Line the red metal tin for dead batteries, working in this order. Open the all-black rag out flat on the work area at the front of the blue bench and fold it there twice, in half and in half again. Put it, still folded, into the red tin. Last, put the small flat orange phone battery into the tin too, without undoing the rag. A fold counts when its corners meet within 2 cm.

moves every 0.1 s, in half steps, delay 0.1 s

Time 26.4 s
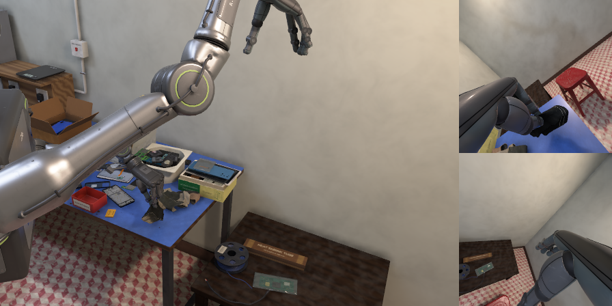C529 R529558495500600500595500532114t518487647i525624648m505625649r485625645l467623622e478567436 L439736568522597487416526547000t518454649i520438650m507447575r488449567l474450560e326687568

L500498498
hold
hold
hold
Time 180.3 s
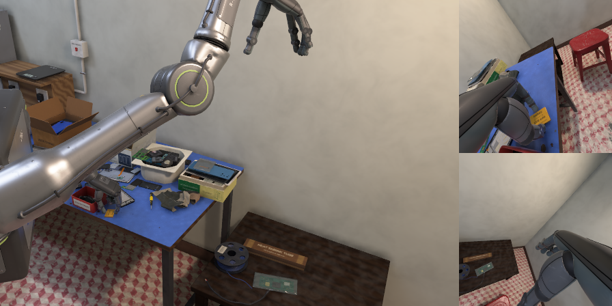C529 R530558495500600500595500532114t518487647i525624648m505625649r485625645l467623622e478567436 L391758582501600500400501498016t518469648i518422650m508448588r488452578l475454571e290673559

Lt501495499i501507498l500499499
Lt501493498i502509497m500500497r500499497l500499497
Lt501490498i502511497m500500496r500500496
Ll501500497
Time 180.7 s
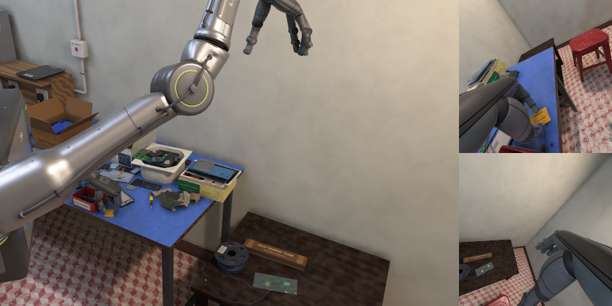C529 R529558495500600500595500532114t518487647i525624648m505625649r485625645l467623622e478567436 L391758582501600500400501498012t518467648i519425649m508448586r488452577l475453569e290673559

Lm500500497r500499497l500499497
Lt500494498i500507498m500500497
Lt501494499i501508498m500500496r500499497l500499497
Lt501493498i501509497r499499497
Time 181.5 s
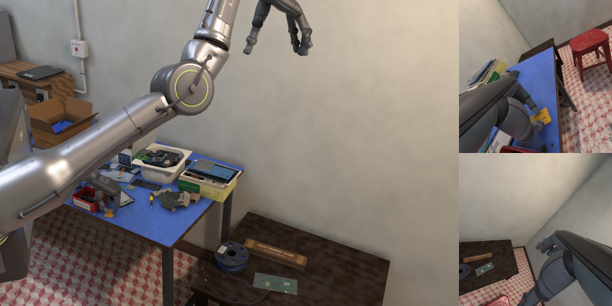C529 R529558495500600500595500532114t518487647i525624648m505625649r485625645l467623622e478567437 L391757582501600500400501498005t518462647i519430649m508447578r488450569l474451563e290673559

Lt501493498i501507497m500501501r500500501l501501501
L496500498500498502500t500498500i500500499m499501506r500501502l501502504
L494498498t500505501i499492501m499503507r500502508l501502507
L492498498t499503501i498494501m499500508r500501505l500501504
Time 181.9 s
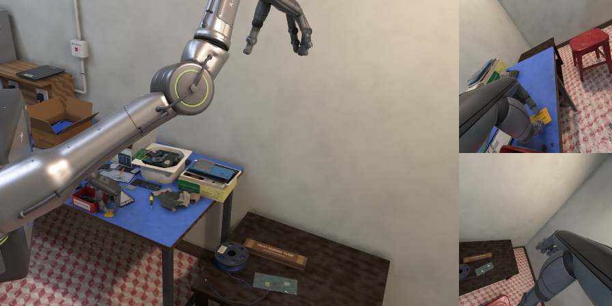C529 R530558495500600500595500532114t518487647i525624648m505625649r485625645l467623622e478567437 L391757582500600500400500497005t518461647i519429648m508448581r488451570l475452565e290673559

Lt499508501i498491501m500500506
Lt500510500i499490500m500499504r500500502l500500502
Lt500507500i499490500
Lt500503500i500495500r500500502
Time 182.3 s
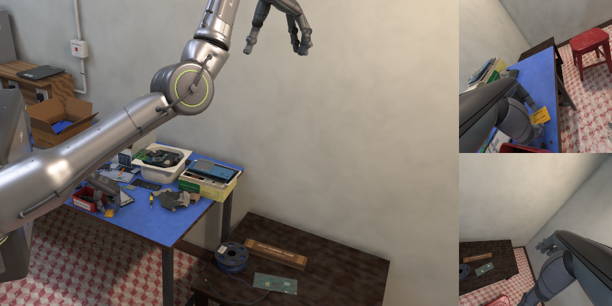C529 R529558495500600500595500532114t518487647i525624648m505625649r485625645l467623622e478567436 L390757582500600500400500497019t518470648i518418649m507449588r488452575l474453569e289672559

Lt500499500i500501500r500500502l501500501
Lt500501500i500501500
Lt500502500i500499500r500501502
L498498498i500499500
hold
Lt500502500i500499500
L498500498t500502500
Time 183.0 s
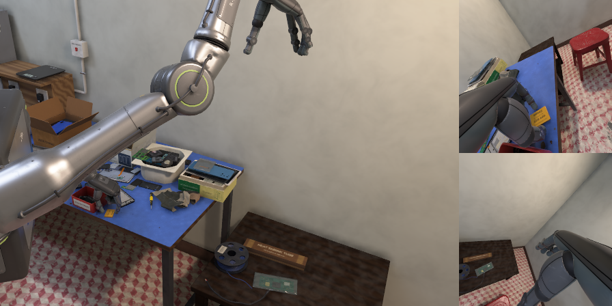C529 R530558495500600500595500532114t518487647i525624648m505625649r485625645l467623622e478567436 L390758582500600500400500497024t518473648i518415649m507448588r488453579l475453570e289672559

L500502498
L500504498
L500504498
L498506498
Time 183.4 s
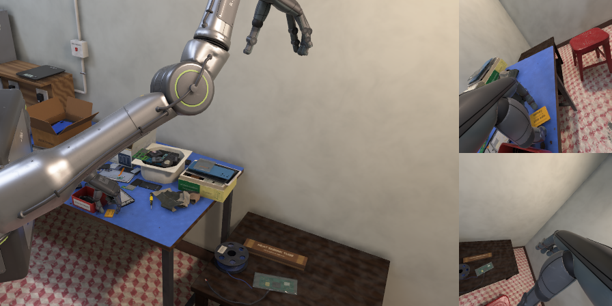C529 R529558495500600500595500532114t518487647i525624648m505625649r485625645l467623622e478567436 L390758582500600500400500497026t518475648i518415649m507448588r488453579l475453570e289673559

Li500498500
hold
L498506498
Li500497500
hold
Lt501501500
L498506498t501501500i499497501
hold
Lt501499500
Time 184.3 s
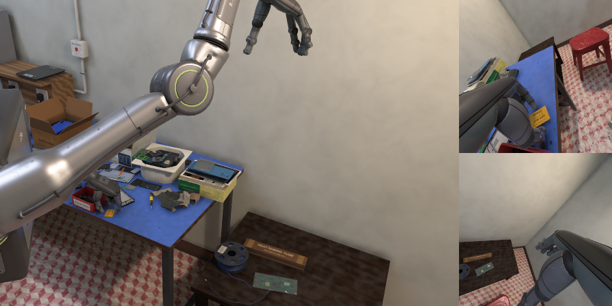C529 R529558495500600500595500532114t518487647i525624648m505625649r485625645l467623622e478567437 L390758582500600500400500497026t518475648i518415649m507448588r488453579l475453570e290673559

L498504498t501495500i500502500m500500499r500499498l500500499
Lt501493499i501504499m500500496r500500496l500500497
L498504498t501495500i501503500
Lt500497500i500502500m500500496r500500496l500500497
Lt500499500i499499501m500500497l500499498
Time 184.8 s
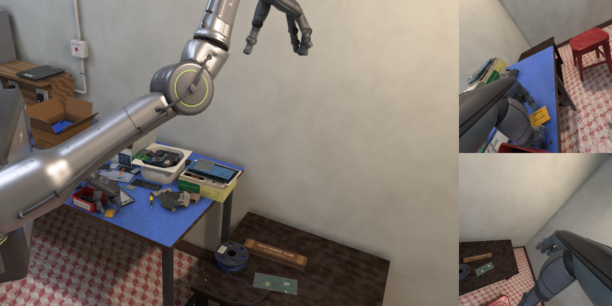C529 R529558495500600500595500532114t518487647i525624648m505625649r485625645l467623622e478567437 L390758582500600500400500497023t518473648i519417648m507448585r489452575l475453568e290673559

Lr500499499
Lt501501500m500500501l501500501
Lt500501500i500498500r500499502
Lt500497500i500501500m500500503l500501502
Lt501492499i501504499m500500501r499500500
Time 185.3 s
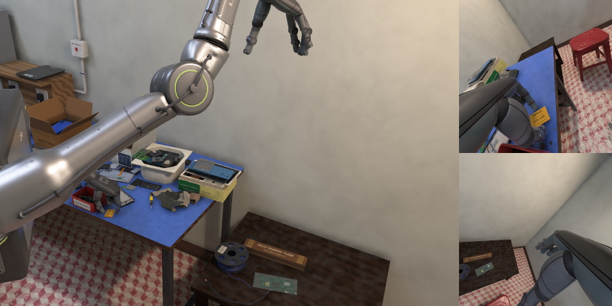C529 R529558495500600500595500532114t518487647i525624648m505625649r485625645l467623622e478567437 L390758582500600500400500497022t518473648i518417649m507449584r489452574l475453567e290673559

Lt501489498i501508498m500500497r499500497l500499498
Lt501489498i501509498l501499497
Lm500500496r500499497
Lt500497500i500500501m500500496r500499497l500499497
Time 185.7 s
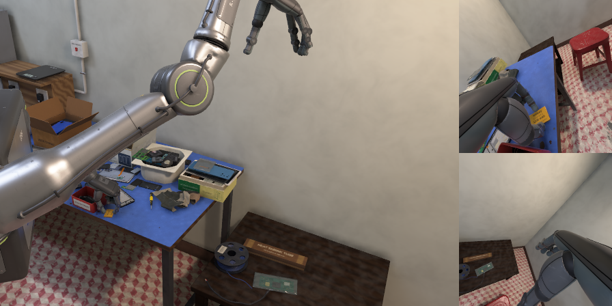C529 R529558495500600500595500532114t518487647i525624648m505625649r485625645l467623622e478567437 L390758582499600500400499497013t518466647i519422647m508449581r488451572l475452565e290673559

Li500500501m500499498
Lt500497500i500501501l500500499
Lt500495499i500502500
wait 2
L498496498
L498494498500502500500
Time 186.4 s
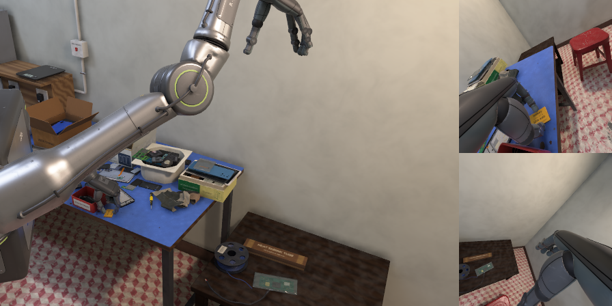C529 R529558495500600500595500532114t518487647i525624648m505625649r485625645l467623622e478567437 L390758582500600500400500497013t518466647i519423648m508448579r488451570l474452563e290673559

L498486498
L498480498i500503500m500500501r500500501
L500474498t500498500i500503500
L500472496t500497500i500504499m500500499r500499500
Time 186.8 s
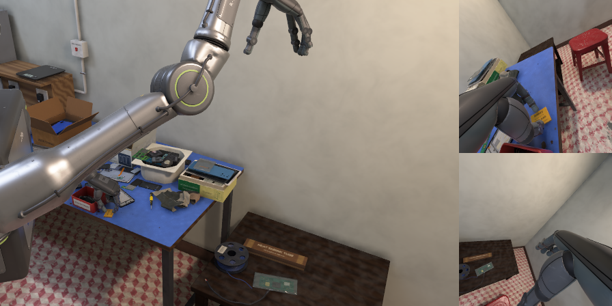C529 R530558495500600500595500532114t518487647i525624648m505625649r485625645l467623622e478567436 L390757582500600500400500498009t518462646i519424648m508448579r488451570l474452564e289671560

Lt500505502i499497501m500500509r500501508l501502507
L498488498t499502502i499500501
L498496498t500499501
Lt500495500i500504500l500500502
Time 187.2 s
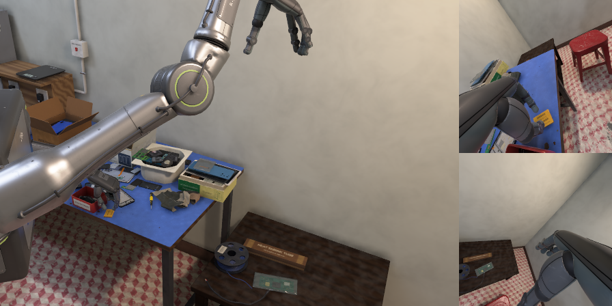C529 R530558495500600500595500532114t518487647i525624648m505625649r485625645l467623622e478567436 L390753582500600500400500498010t518464648i518424649m508448587r488452577l475454570e288668562

Lt500501500i500499500
L500484496t500507500i500495500
L500466496t500511500i500492500
L500450498t500508500
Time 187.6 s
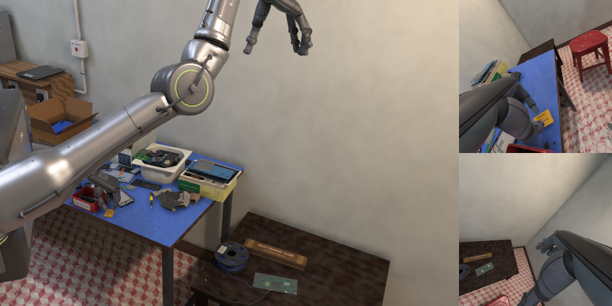C529 R529558495500600500595500532114t518487647i525624648m505625649r485625645l467623622e478567436 L390753581500600500400500498010t518464648i518424649m508448588r488452578l475454571e288668562

L498444498
L498456498
L498474496
hold
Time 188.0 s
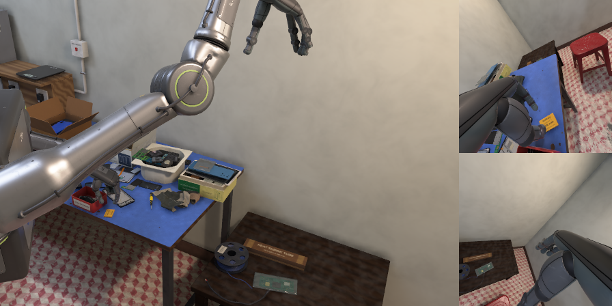C529 R530558495500600500595500532114t518487647i525624648m505625649r485625645l467623622e478567436 L390744582500600500400500498020t518471648i518418649m508448588r488452578l475454571e287659567

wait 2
Li499498500
Lt500506502i499491502
Lt500520502i499478502
Lt500531501i500466500
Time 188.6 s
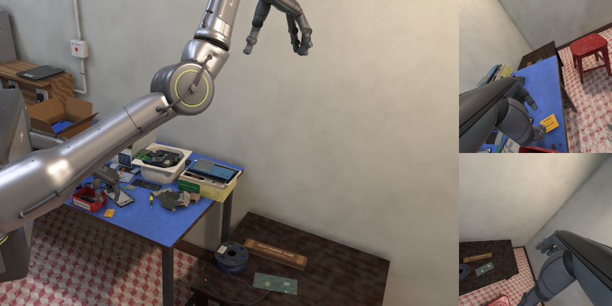C529 R529558495500600500595500532114t518487647i525624648m505625649r485625645l467623622e478567436 L390743581500600500400500498023t518473648i518415650m508448588r488452578l475454571e287658568

Lt501532498i501469497
Lt500523496i501481496
hold
Li500497499
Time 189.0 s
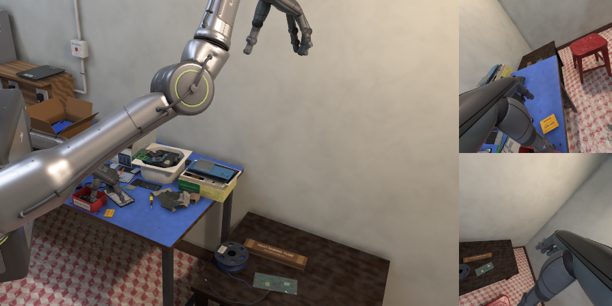C529 R530558495500600500595500532114t518487647i525624648m505625649r485625645l467623622e478567436 L390743581500600500400500498077t518508648i518379649m508448588r488452578l475454571e287658568

hold
Lt500494501i500501500
Lt500490501i500506500
Lt500488501i500509500
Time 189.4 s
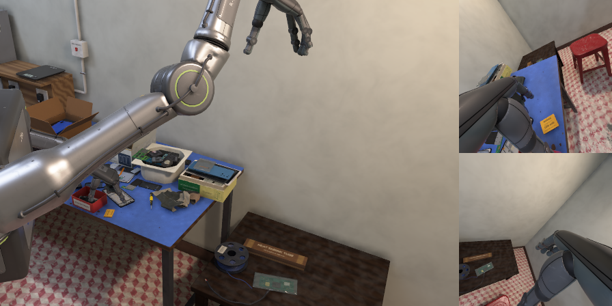C529 R530558495500600500595500532114t518487647i525624648m505625649r485625645l467623622e478567436 L390743581500600500400500498077t518509647i518381649m508448588r488452578l475454571e287658568

Lt500489500i500509499
Lt500489500i500509499
Lt500489500i500510500
Lt500490496i499510496
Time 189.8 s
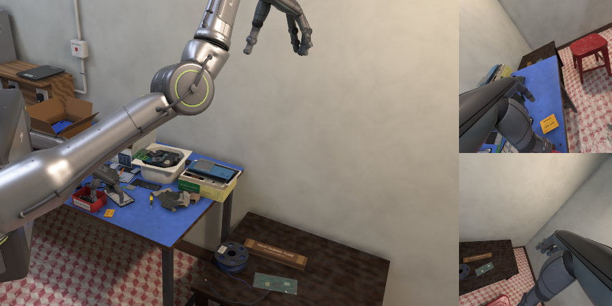C529 R530558495500600500595500532114t518487647i525624648m505625649r485625645l467623622e478567436 L390743581500600500400500498056t518495648i518393649m508448588r488452578l475454571e287658568

Lt500489489i500510491
Lt500490484i500510486
Lt501494487i502509485
Lt501496490i501504492
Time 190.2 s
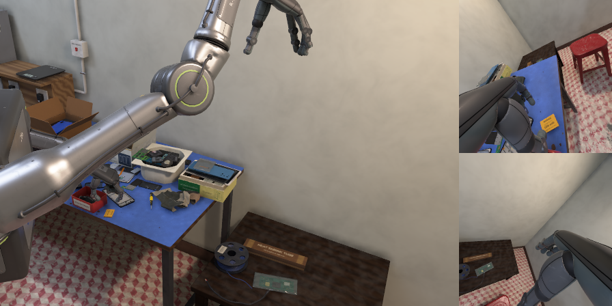C529 R530558495500600500595500532114t518487647i525624648m505625649r485625645l467623622e478567436 L390743581500600500400500498037t518481638i518406640m508448588r488452578l475454571e287658568

Lt501496495i501503495
Lt500494497i499500502m500500499l500500499
Lt500501500i500500499m500501500l501500500
Lt500502502
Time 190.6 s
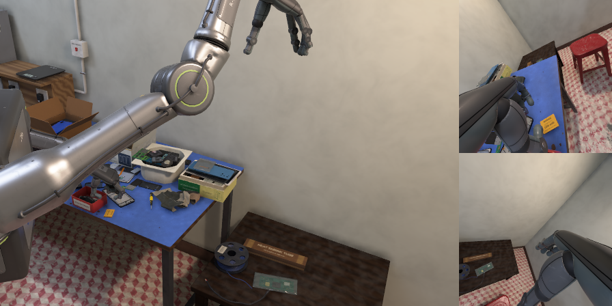C529 R530558495500600500595500532114t518487647i525624648m505625649r485625645l467623622e478567436 L390743581500600500400500498028t519476628i519412631m508448588r488452578l474454571e287658568

Lt500500502i501503498m500500499r500500499l500500499
Lt500497500i501504498m500500496r500500496l500500497
Lt500498498i500501499m500500501r500501500l500500501
Lt500499498i500501499m500500501r500500501l500500501
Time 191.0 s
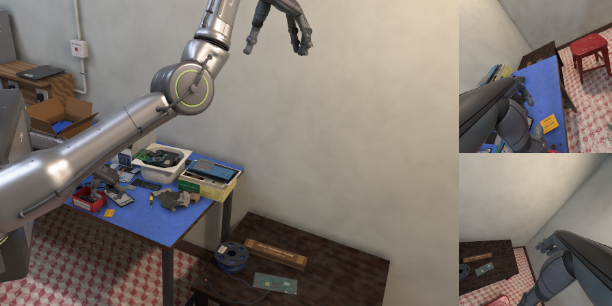C529 R530558495500600500595500532114t518487647i525624648m505625649r485625645l467623622e478567436 L390743581500600500400500498027t519476630i520414630m508448587r488452577l474454570e287658568

L500502500500492498500t500501499i499499500m500500503
L500512500502480498500r500500501
L498524500502466498500i500499501
L498530500502460500500
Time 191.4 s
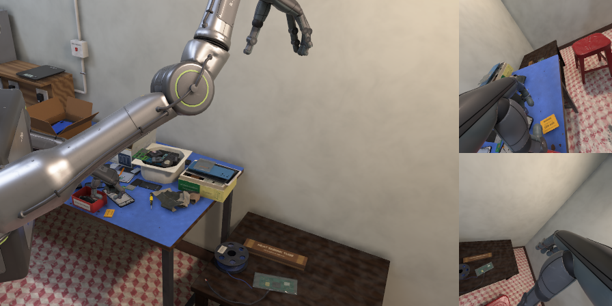C529 R530558495500600500595500532114t518487647i525624648m505625649r485625645l467623622e478567436 L390744582500600500400500493026t519475628i520414629m508448588r488452578l474454571e286659567

L498526500502464500500
L500514500502478500500
L500504498
hold
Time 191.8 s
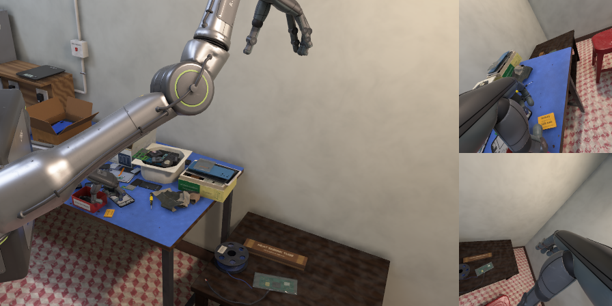C529 R529558495500600500595500532114t518487647i525624648m505625649r485625645l467623622e478567436 L390749582500600500404500473027t519475628i520413630m508448589r488452578l474454571e285667560

hold
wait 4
L498498496
hold
hold
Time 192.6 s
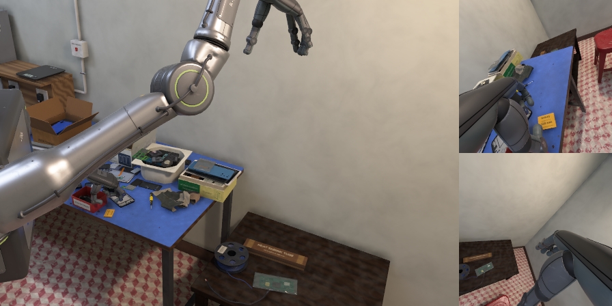C529 R530558495500600500595500532114t518487647i525624648m505625649r485625645l467623622e478567436 L390749582500600501404500472027t519475628i520413630m508448589r488452578l474454571e285668560

L498498498
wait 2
L498510498498500500500
L498522498
L498532498
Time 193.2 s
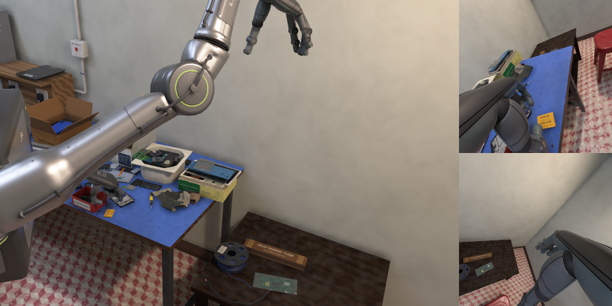C529 R530558495500600500595500532114t518487647i525624648m505625649r485625645l467623622e478567436 L390750582500600500404500472027t519475628i520413630m508448589r488452578l474454571e285668559

L498534498
L498536496
L498532496
L498528496
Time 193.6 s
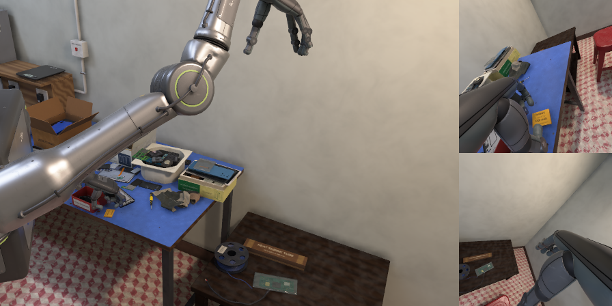C529 R530558495500600500595500532114t518487647i525624648m505625649r485625645l467623622e478567436 L390757582500600500404500472027t519475628i520413630m508448589r488452578l474454571e287673556

L498522498
L498516498
L500512498
hold
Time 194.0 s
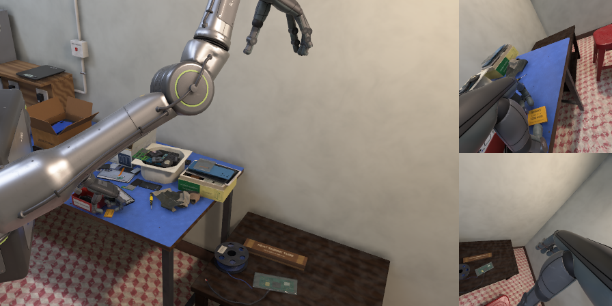C529 R530558495500600500595500532114t518487647i525624648m505625649r485625645l467623622e478567436 L390761582500600500404500472027t519475628i520413630m508448589r488452578l474454571e288677553

hold
L498498498
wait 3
L500500498
hold
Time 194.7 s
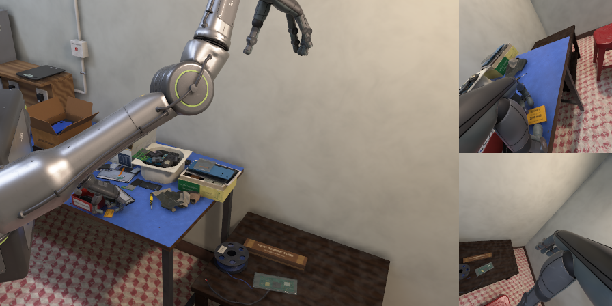C529 R529558495500600500595500532114t518487647i525624648m505625649r485625645l467623622e478567436 L390762582500600500404500472027t519475628i520413630m508448589r488452578l474454571e288678552

L500500498
L498500498
hold
hold
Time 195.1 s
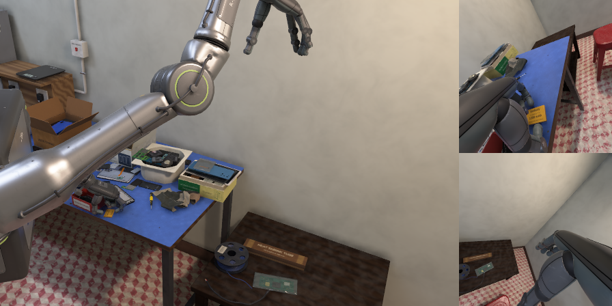C529 R530558495500600500595500532114t518487647i525624648m505625649r485625645l467623622e478567436 L390762582500600500404500472027t519475628i520413630m508448589r488452578l474454571e288678552

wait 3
L500500498
hold
L500502498
hold
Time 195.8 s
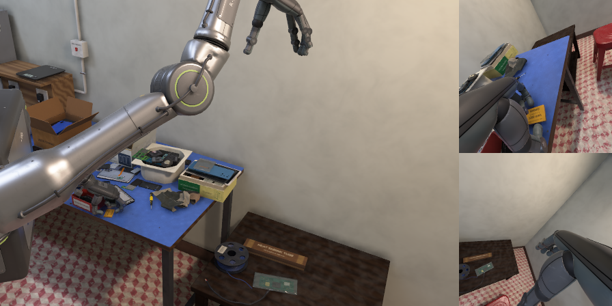C529 R529558495500600500595500532114t518487647i525624648m505625649r485625645l467623622e478567436 L390763582500600500404500472027t519475628i520413630m508448589r488452578l474454571e289679551

hold
L498498498
hold
hold
hold
L498500498
hold
hold
hold
Li499500500
hold
hold
hold
L498500498
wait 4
L498500498500500498500
L498502498502500496500
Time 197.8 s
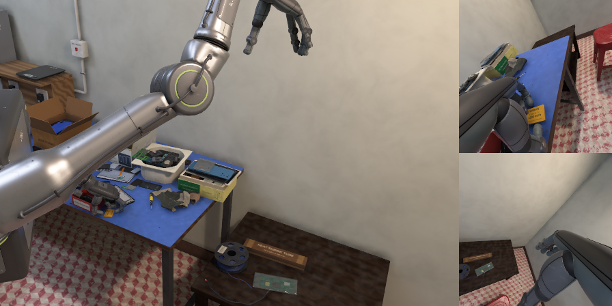C529 R530558495500600500595500532114t518487647i525624648m505625649r485625645l467623622e478567437 L390763582500600500404500472027t519475628i519413629m508448589r488452578l474454571e289679551

L498502498502500494500
hold
L498500498
hold
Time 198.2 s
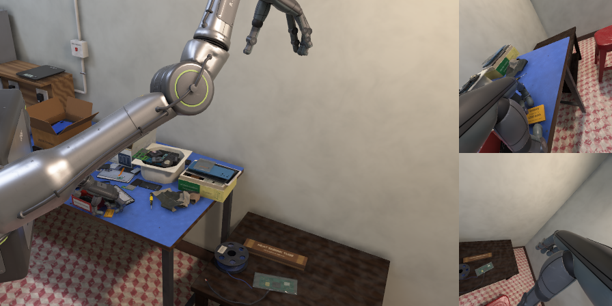C529 R529558495500600500595500532114t518487647i525624648m505625649r485625645l467623622e478567437 L390763582503600500404503472027t519475627i519413629m508448589r488452578l474454571e288679550

hold
Lt501497500i500503500
Lt501496500i501505500
hold
Lt501496501i501505501
Li500505501
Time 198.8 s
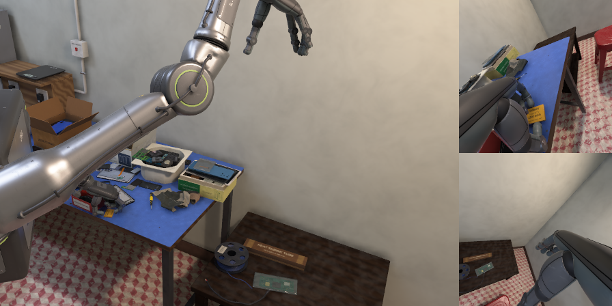C529 R529558495500600500595500532114t518487647i525624648m505625649r485625645l467623622e478567437 L390763582503600500404503472022t520472627i520417629m508448589r488452578l474454571e288679550

hold
Lt500497500i500502500
L498500498t500500499i500502499m500500499
Lt500498499i501504498m500500496r500500497l501499497
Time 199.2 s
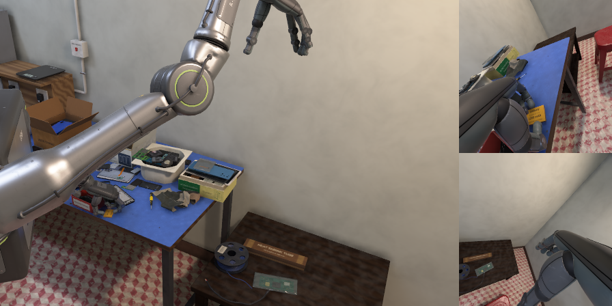C529 R529558495500600500595500532114t518487647i525624648m505625649r485625645l467623622e478567437 L390763582503600500404503472018t520470628i520421630m508448589r488452578l474454571e288679550

Lr500500496
Lt500497500i501505499m500500496l501499497
Lm500500496r500500497l501499497
Lm500500496r500500497
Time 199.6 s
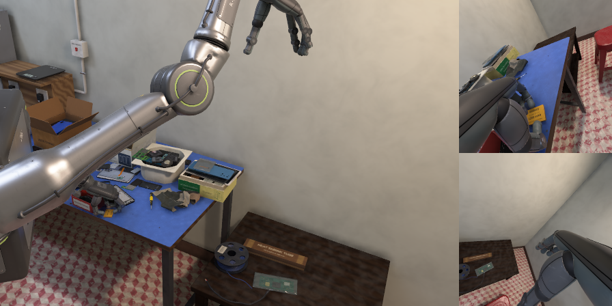C529 R529558495500600500595500532114t518487647i525624648m505625649r485625645l467623622e478567437 L390763582503600500404503472017t520470628i521421630m508448585r488452575l475453568e288679550

Lt500498499m500500496r500500497l500500497
Lm500500496r500499497l500500497
hold
Lm500499498r500499498l500499498
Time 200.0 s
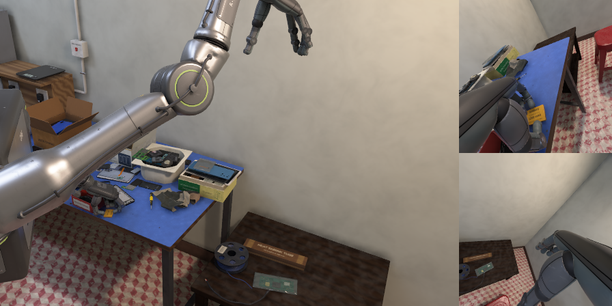C529 R529558495500600500595500532114t518487647i525624648m505625649r485625645l467623622e478567437 L390763582503600500404503472017t520469628i521421630m508448579r488452571l475452564e288679550

hold
L500496498m500499499r499499498
L500494498
L500488498
L498482498502498502500t500497499i501506498r500499499
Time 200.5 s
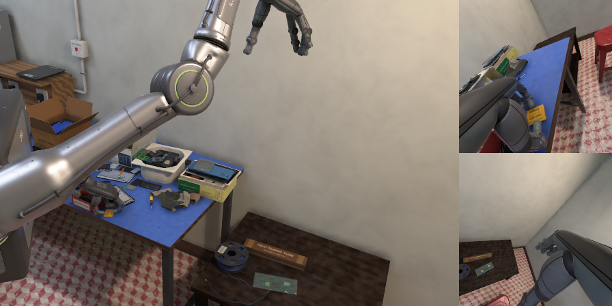C529 R530558495500600500595500532114t518487647i525624648m505625649r485625645l467623622e478567437 L390763582503600500404503472017t521469628i521421630m508447577r488451569l474451562e288679551

L498476498
L500474496500500500500
L500476498
L500482498
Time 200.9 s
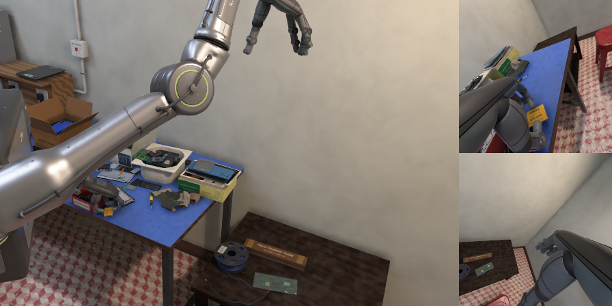C529 R529558495500600500595500532114t518487647i525624648m505625649r485625645l467623622e478567436 L389760582502600501404503472016t521469628i521422630m508447577r488450568l474451562e287676552

hold
hold
hold
L498484498
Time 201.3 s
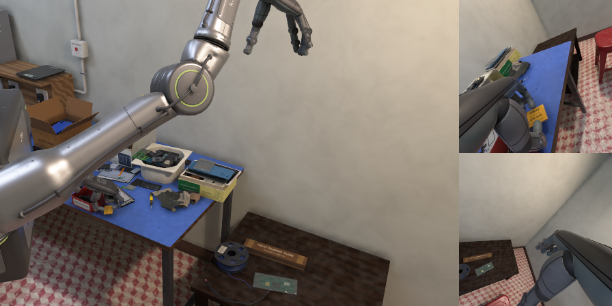C529 R530558495500600500595500532114t518487647i525624648m505625649r485625645l467623622e478567436 L390758582503600501404503472016t521469628i521422630m508447577r488450568l474451562e286675553

L498470498
L498458498
L498456498
L498456498
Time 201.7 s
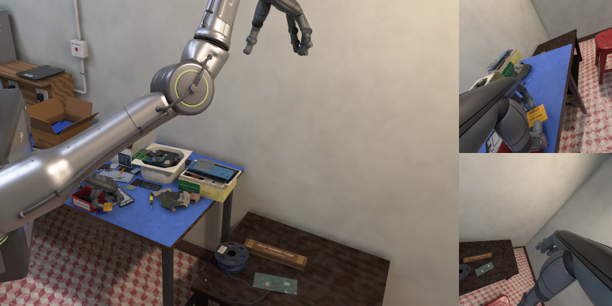C529 R529558495500600500595500532114t518487647i525624648m505625649r485625645l467623622e478567436 L389753582503600501404503472016t521469628i521422630m508447577r488450568l474451562e285671556

L496454500
L488456506502502500500
L480458509502506498500
L466470515504516490500
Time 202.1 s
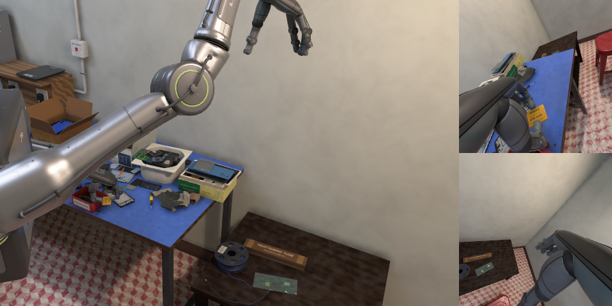C529 R530558495500600500595500532114t518487647i525624648m505625649r485625645l467623622e478567436 L388746583503600501404503473016t521469628i521422630m508447577r488450568l474451562e283664561

L458480519506524484500
L458490517506524484500
L466494515506520486500
L474496511504514490500
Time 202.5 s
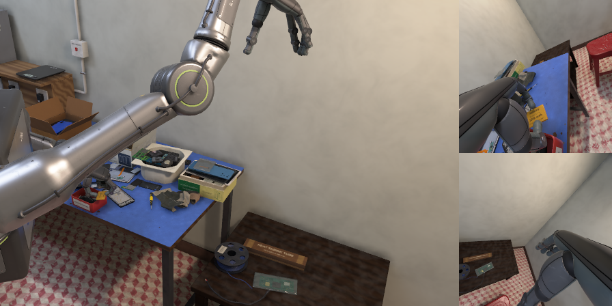C529 R529558495500600500595500532114t518487647i525624648m505625649r485625645l467623622e478567436 L382743586511599503402511485016t521469628i521422630m508447577r488450568l474451562e279651565

L476498509504512492500
L478498509504512492500
L478498509504512492500t499496498
L478496509504512494500
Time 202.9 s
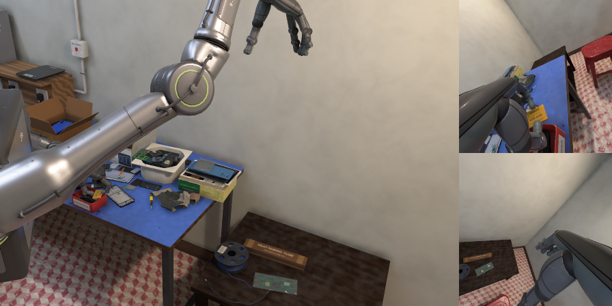C529 R530558495500600500595500532114t518487647i525624648m505625649r485625645l467623622e478567436 L379743588516599505402517494016t521469628i521422630m508447577r488450568l474451562e277647565

L480496507502510494500
L482496508504510492500
L482498508504510492500
L482498508504510494500
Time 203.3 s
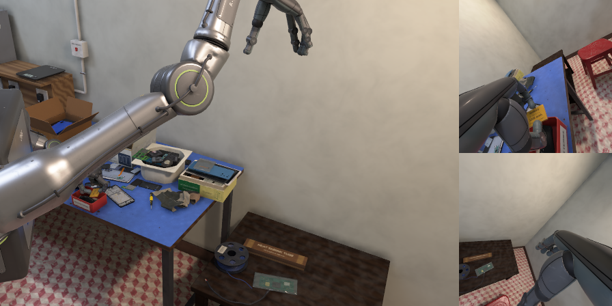C529 R529558495500600500595500532114t518487647i525624648m505625649r485625645l467623622e478567436 L375742590521598505402521500016t521468628i521422630m508447577r488450568l474451562e276645565

L482498508502510494500
L478500509504512492500
L472502511504516490500
L472504513506518488500
